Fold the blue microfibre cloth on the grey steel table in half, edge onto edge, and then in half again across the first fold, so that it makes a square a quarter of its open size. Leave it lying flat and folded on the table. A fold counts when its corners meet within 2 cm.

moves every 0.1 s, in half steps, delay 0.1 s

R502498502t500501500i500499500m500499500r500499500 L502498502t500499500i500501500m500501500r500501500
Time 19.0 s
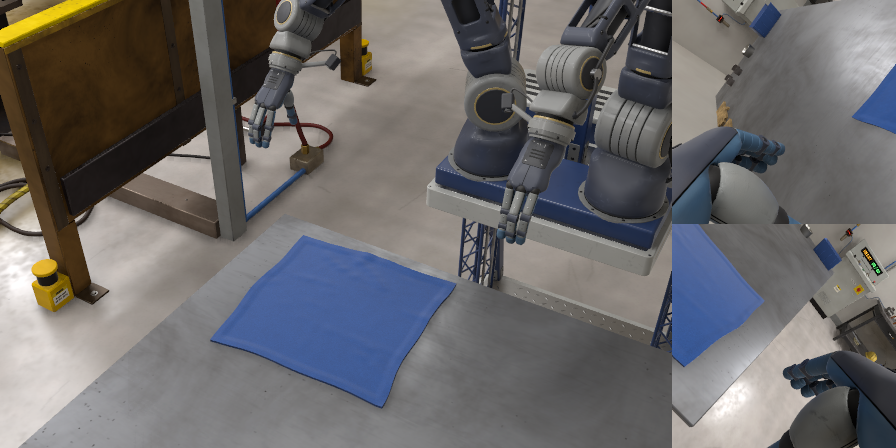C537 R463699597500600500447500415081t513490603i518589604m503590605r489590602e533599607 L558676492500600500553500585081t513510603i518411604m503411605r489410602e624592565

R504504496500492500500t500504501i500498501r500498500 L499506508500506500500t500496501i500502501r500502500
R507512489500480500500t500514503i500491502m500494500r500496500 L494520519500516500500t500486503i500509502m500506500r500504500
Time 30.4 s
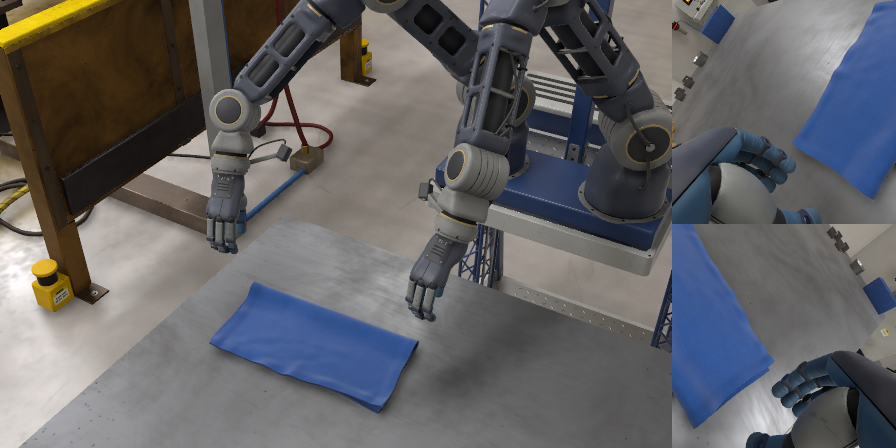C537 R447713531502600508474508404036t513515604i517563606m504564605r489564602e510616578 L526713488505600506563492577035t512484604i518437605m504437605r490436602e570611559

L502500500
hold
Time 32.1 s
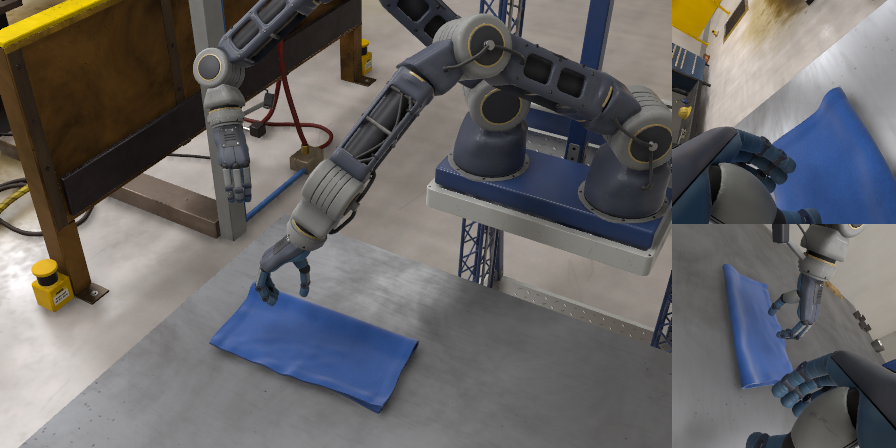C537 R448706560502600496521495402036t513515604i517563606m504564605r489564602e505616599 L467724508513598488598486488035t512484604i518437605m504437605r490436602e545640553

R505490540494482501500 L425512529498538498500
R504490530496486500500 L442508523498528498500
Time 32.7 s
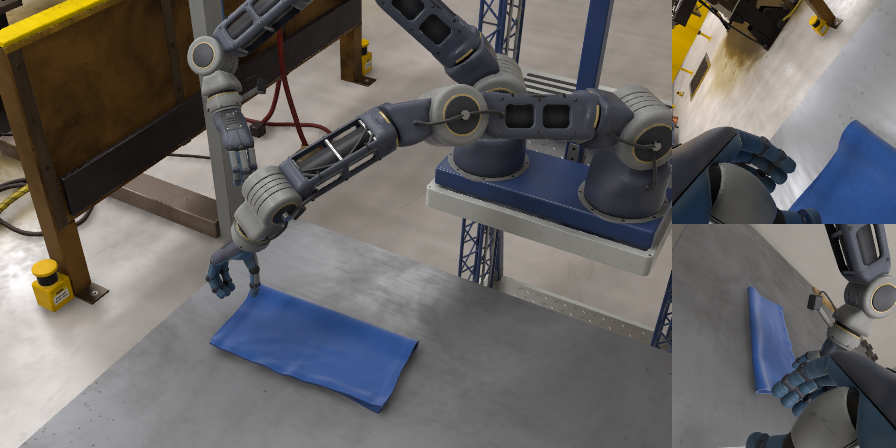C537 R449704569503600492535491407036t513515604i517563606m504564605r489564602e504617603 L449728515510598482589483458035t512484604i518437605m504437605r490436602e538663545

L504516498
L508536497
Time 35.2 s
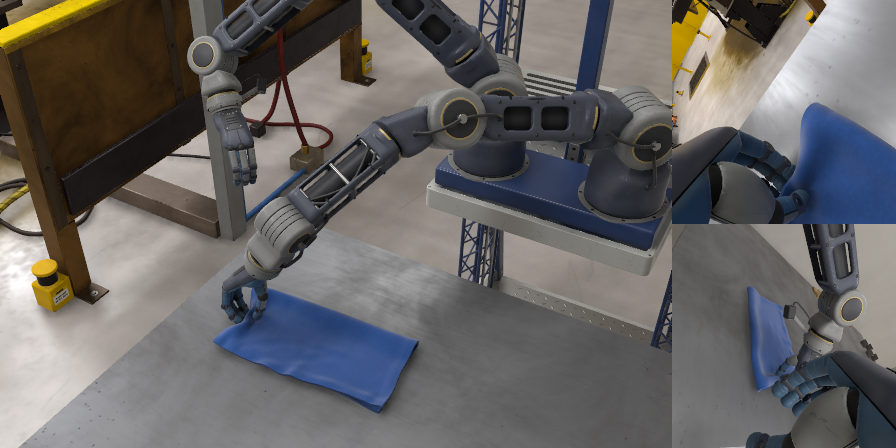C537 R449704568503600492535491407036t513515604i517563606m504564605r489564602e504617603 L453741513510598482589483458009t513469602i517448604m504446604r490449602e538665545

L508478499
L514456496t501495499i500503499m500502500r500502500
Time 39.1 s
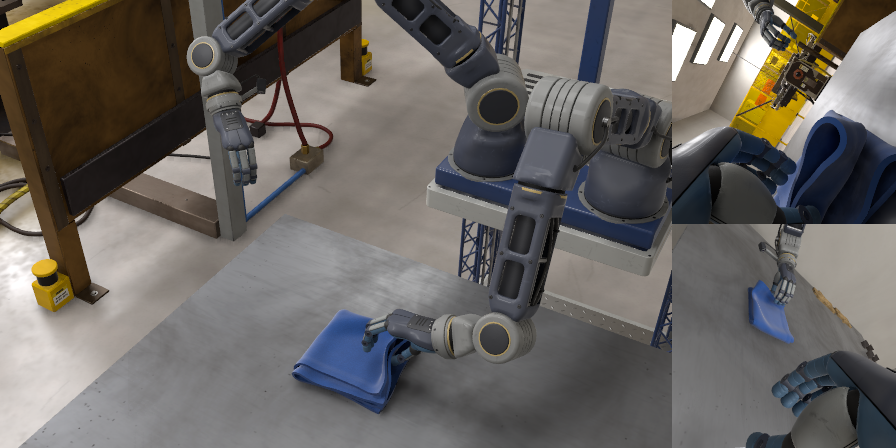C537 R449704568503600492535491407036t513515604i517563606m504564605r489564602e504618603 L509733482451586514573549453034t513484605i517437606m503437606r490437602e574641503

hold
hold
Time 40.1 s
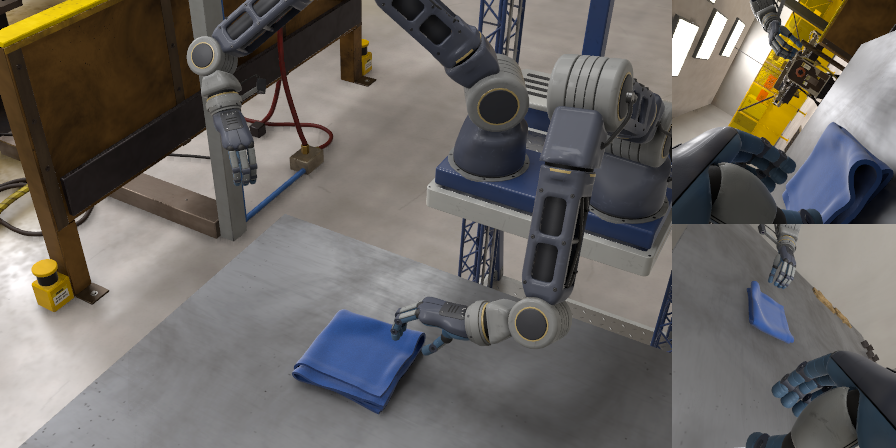C537 R449704568503600492535491407036t513515604i517563606m504564605r489564602e504618603 L523725481453587513577548457036t512485605i517436606m503436606r490436602e581631505

L552464500505462473500
L540472501505460473500
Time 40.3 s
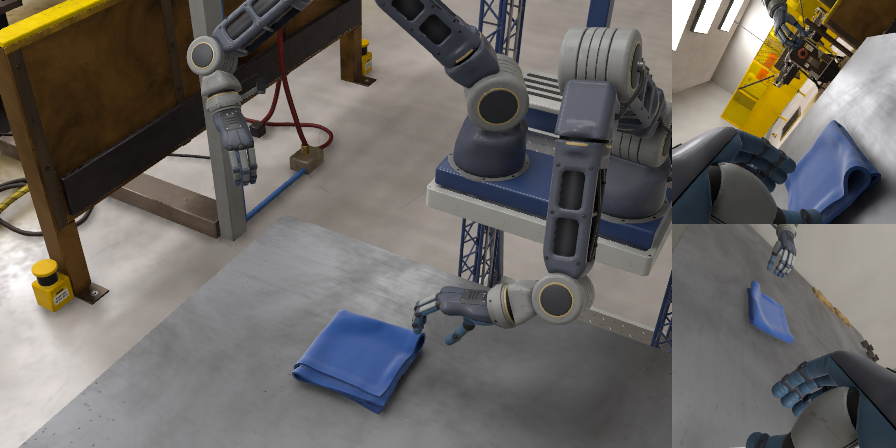C537 R449704568503600492535491407036t513515604i517563606m504564605r489564602e504618603 L531720481460591508585541468036t512485605i517436606m503436606r490436602e584623511

L530478500505460471500
L524482501505460471500
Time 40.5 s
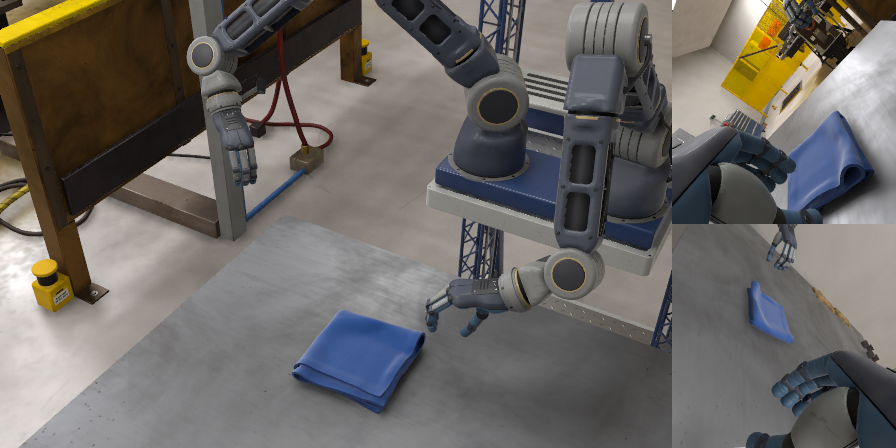C537 R449704568503600492535491407036t513515604i517563606m504564605r489564602e504618603 L535718481468594505593533482036t512485605i517436606m503436606r490436602e587616516

L518486500505460471500
L514488500505460471500
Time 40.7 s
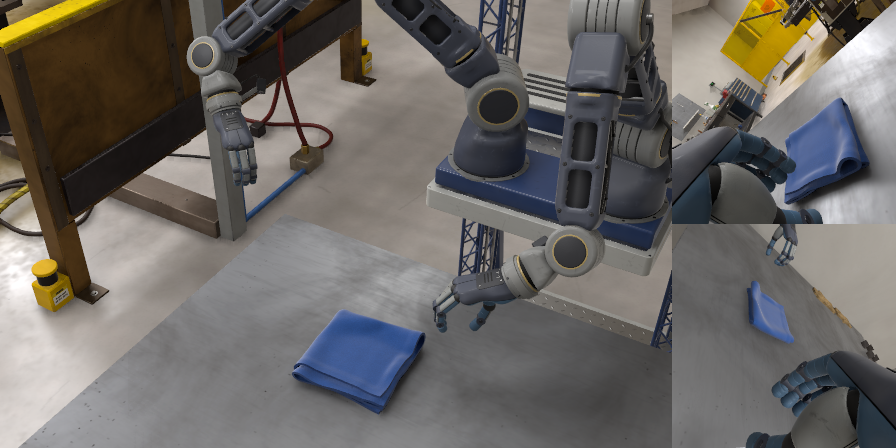C537 R449704568503600492535491407036t513515604i517563606m504564605r489564602e504618603 L538716481477597503597523497036t512485605i517436606m503436606r490436602e588612522

L510490501505460471500
L508492501505460471500
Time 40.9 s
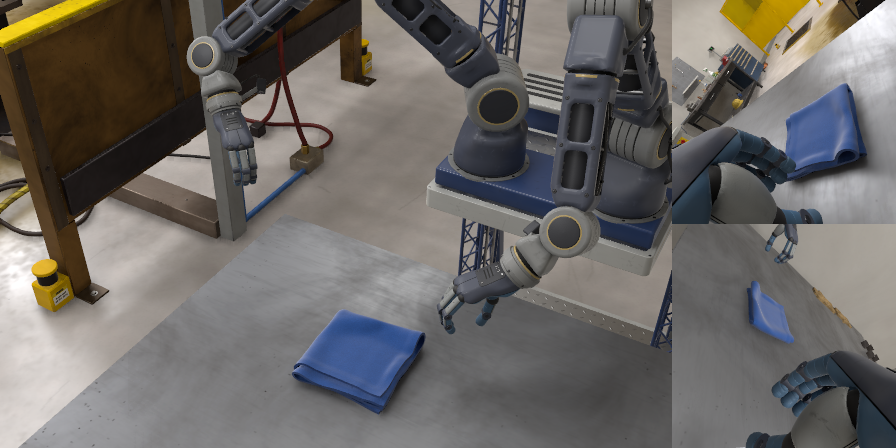C537 R449704568503600492535491407036t513515604i517563606m504564605r489564602e504618603 L540715481488599502599512512036t512485605i517436606m503436606r490436602e588609527

L504494502505462471500
L502496500503464473500
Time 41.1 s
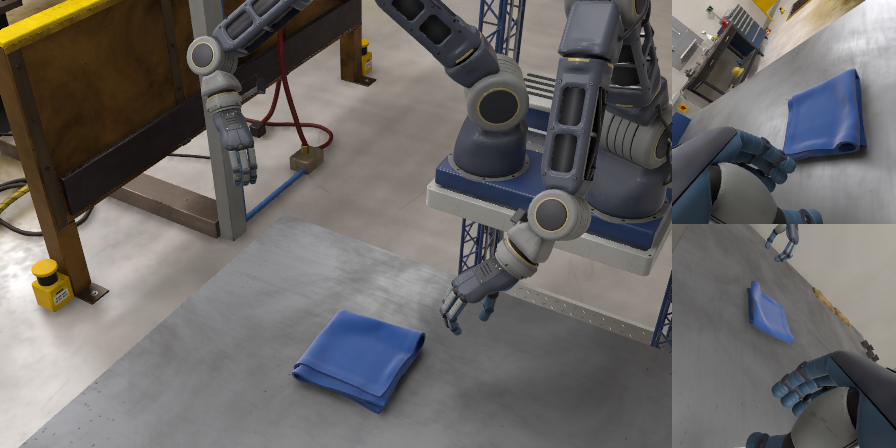C537 R449704568503600492535491407036t513515604i517563606m504564605r489564602e504618603 L541714481498600503596501526036t512485605i517436606m503436606r490436602e588607532

L500496500502472480500
L500496500501482488500
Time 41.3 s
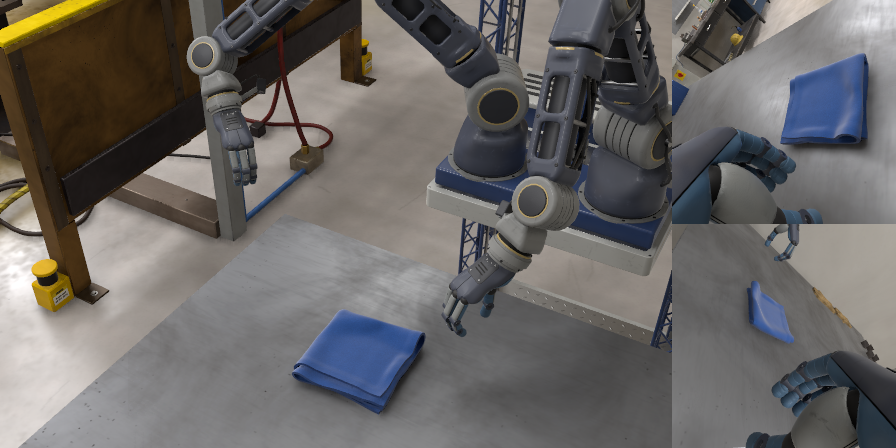C537 R449704568503600492535491407036t513515604i517563606m504564605r489564602e504618603 L541714481507600505592491539036t512485605i517436606m503436606r490436602e586606535

hold
hold
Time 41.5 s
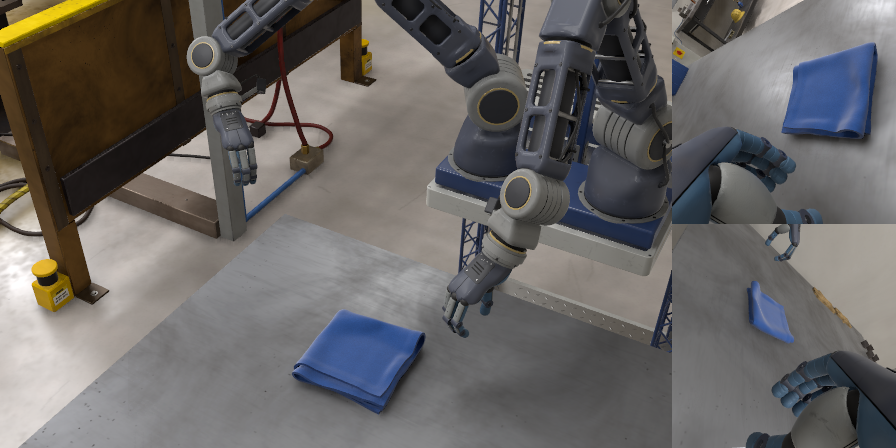C537 R449704568503600492535491407036t513515604i517563606m504564605r489564602e504618603 L541714480512599506588487545036t512485605i517436606m503436606r490436602e585606538

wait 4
L502500504
hold
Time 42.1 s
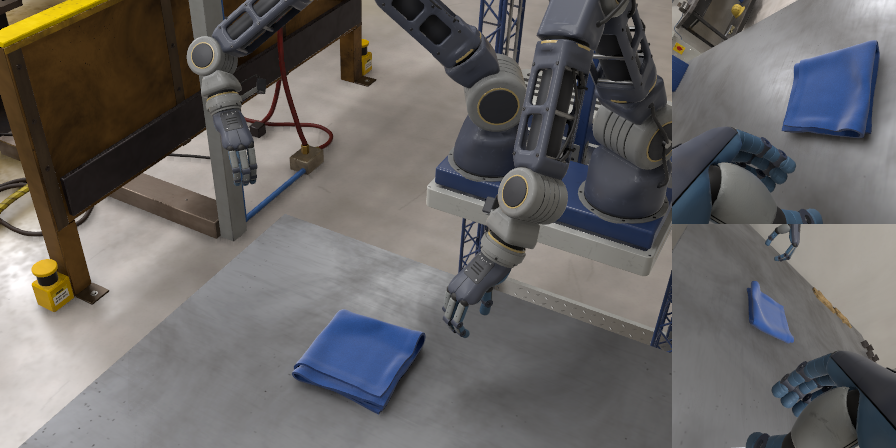C537 R449704568503600492535491407036t513515604i517563606m504564605r489564602e504618603 L541714480512599506588486546036t512485605i517436606m503436606r490436602e584606538

hold
hold
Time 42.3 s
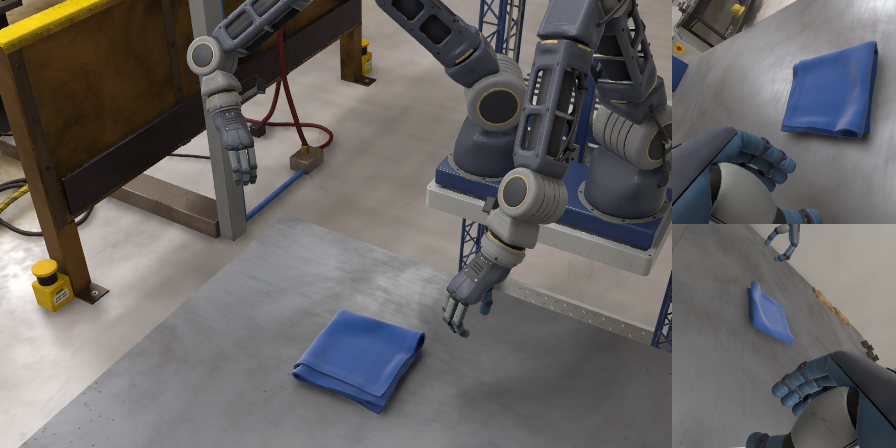C537 R449704568503600492535491407036t513515604i517563606m504564605r489564602e504618603 L541714481512599506588486546036t512485605i517436606m503436606r490436602e584606538

hold
hold
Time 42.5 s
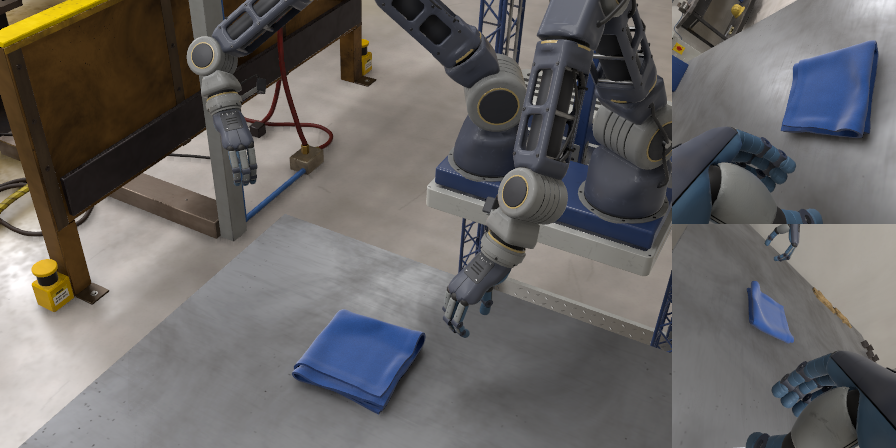C537 R449704568503600492535491407036t513515604i517563606m504564605r489564602e504618603 L541714481512599506588486546036t512485605i517436606m503436606r490436602e584606538

hold
hold
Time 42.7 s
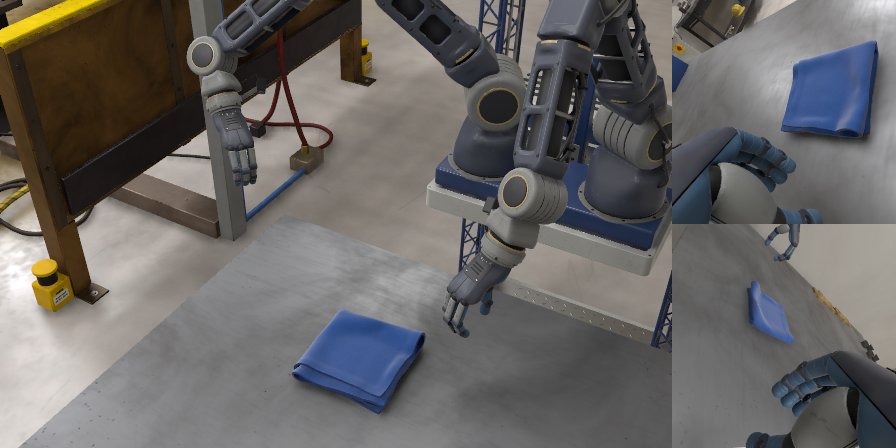C537 R449704568503600492535491407036t513515604i517563606m504564605r489564602e504618603 L542714481512599506588486546036t512485605i517436606m503436606r490436602e584606538

hold
hold
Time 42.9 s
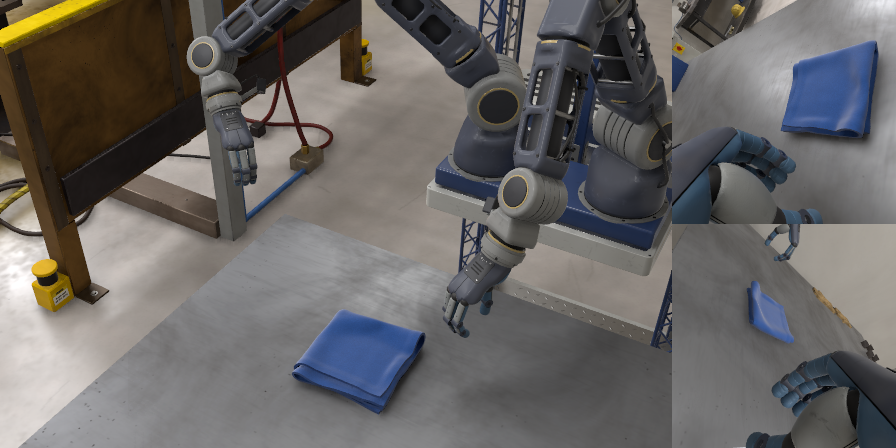C537 R449704568503600492535491407036t513515604i517563606m504564605r489564602e504618603 L542714481512599506588486546036t512485605i517436606m503436606r490436602e584606538

done
